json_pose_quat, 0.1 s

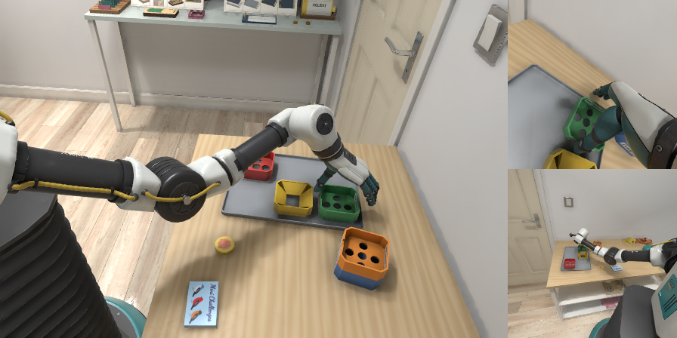R 615 -522 52, 0 0 -100, 45 -89 0, 96, tips 15 -16 122, 21 105 124, 4 109 124, -13 110 120, -28 107 100. Base. Camera -10 -652 632, 64 40 -66, 56 -83 4
{"arm": {"position": [0.615, -0.522, 0.052], "rotation": [0.001, -0.973, -0.232, -0.002], "gripper": 0.096, "thumb": [0.015, -0.016, 0.122], "index": [0.021, 0.105, 0.124], "middle": [0.004, 0.109, 0.124], "ring": [-0.013, 0.110, 0.120], "little": [-0.028, 0.107, 0.100]}, "base": [0.000, 0.000, 0.000]}

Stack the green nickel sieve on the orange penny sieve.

{"arm": {"position": [0.614, -0.524, 0.034], "rotation": [0.000, -0.973, -0.231, -0.003], "index": [0.021, 0.109, 0.123], "middle": [0.004, 0.110, 0.123]}}
